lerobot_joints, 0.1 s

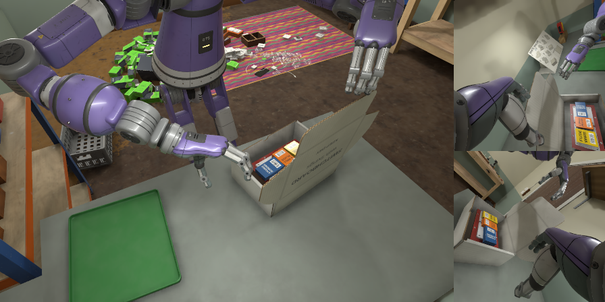R joints 63 75 -63 114 92 -19 -39, 485 -207 166, 45 17 -87, 44 81 39, 81, tips 15 -2 124, 20 95 125, 4 95 126, -13 95 122. L joints 92 28 -43 90 75 -91 0, 537 66 354, 0 -1 -100, -62 78 -1, 80, tips 15 1 124, 21 -94 125, 4 -94 125, -12 -94 121. Torso joints 500. Base. Camera 820 -409 677, -58 35 -74, 54 84 -3
{"right_j1.pos": 62.6, "right_j2.pos": 74.6, "right_j3.pos": -63.2, "right_j4.pos": 114.1, "right_j5.pos": 91.5, "right_j6.pos": -18.9, "right_j7.pos": -39.0, "right_grip.pos": 85, "right_thumb_x.pos": 14.6, "right_thumb_y.pos": -1.6, "right_thumb_z.pos": 124.2, "right_index_x.pos": 20.5, "right_index_y.pos": 94.7, "right_index_z.pos": 125.4, "right_middle_x.pos": 3.6, "right_middle_y.pos": 94.8, "right_middle_z.pos": 125.6, "right_ring_x.pos": -12.8, "right_ring_y.pos": 95.0, "right_ring_z.pos": 121.6, "left_j1.pos": 92.2, "left_j2.pos": 27.9, "left_j3.pos": -43.5, "left_j4.pos": 90.0, "left_j5.pos": 74.5, "left_j6.pos": -91.2, "left_j7.pos": 0.2, "left_grip.pos": 83, "left_thumb_x.pos": 15.1, "left_thumb_y.pos": 0.6, "left_thumb_z.pos": 124.1, "left_index_x.pos": 20.8, "left_index_y.pos": -94.4, "left_index_z.pos": 125.5, "left_middle_x.pos": 4.2, "left_middle_y.pos": -94.0, "left_middle_z.pos": 125.4, "left_ring_x.pos": -12.2, "left_ring_y.pos": -94.3, "left_ring_z.pos": 121.1, "t1.pos": 500.0, "forward.pos": 0.0, "left.pos": 0.0, "turn_left.pos": 0.0}

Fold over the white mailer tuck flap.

{"right_j1.pos": 54.2, "right_j2.pos": 72.5, "right_j3.pos": -52.2, "right_j4.pos": 108.2, "right_j5.pos": 115.3, "right_j6.pos": -24.4, "right_j7.pos": -72.1, "right_grip.pos": 85, "right_thumb_x.pos": 14.6, "right_thumb_y.pos": -2.1, "right_thumb_z.pos": 124.2, "right_index_x.pos": 20.5, "right_index_y.pos": 94.9, "right_index_z.pos": 125.3, "right_middle_x.pos": 3.6, "right_middle_y.pos": 95.0, "right_middle_z.pos": 125.6, "right_ring_x.pos": -12.8, "right_ring_y.pos": 94.9, "right_ring_z.pos": 121.5, "left_j1.pos": 92.5, "left_j2.pos": 27.9, "left_j3.pos": -43.4, "left_j4.pos": 90.1, "left_j5.pos": 74.6, "left_j6.pos": -91.4, "left_j7.pos": 0.3, "left_grip.pos": 83, "left_thumb_x.pos": 15.1, "left_thumb_y.pos": 0.8, "left_thumb_z.pos": 124.0, "left_index_x.pos": 20.8, "left_index_y.pos": -94.5, "left_index_z.pos": 125.5, "left_middle_x.pos": 4.3, "left_middle_y.pos": -94.2, "left_middle_z.pos": 125.4, "left_ring_x.pos": -12.1, "left_ring_y.pos": -94.5, "left_ring_z.pos": 121.1, "t1.pos": 498.8, "forward.pos": 0.0, "left.pos": 0.0, "turn_left.pos": 0.0}
